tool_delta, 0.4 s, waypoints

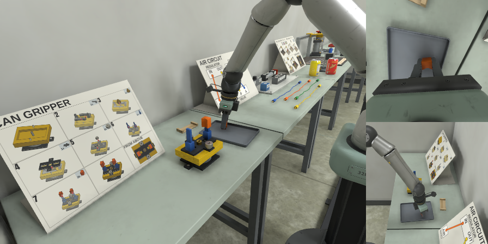R 148 405 846, -14 99 5, 37 0 93, 24. Camera 1229, -3 41 91, 100 8 0

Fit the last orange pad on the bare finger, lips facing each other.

R507491462500500500477
